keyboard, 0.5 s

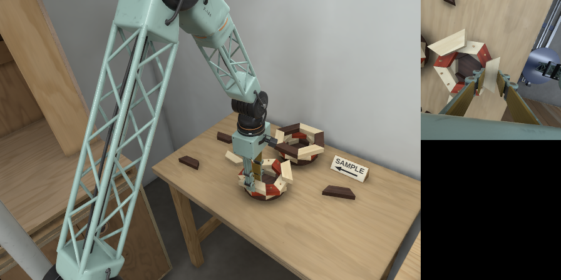R 59 816 812, 0 100 0, -59 0 -81, 36. Base. Camera 927, -8 60 80, 99 13 0

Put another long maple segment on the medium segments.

> f5 s1 x9
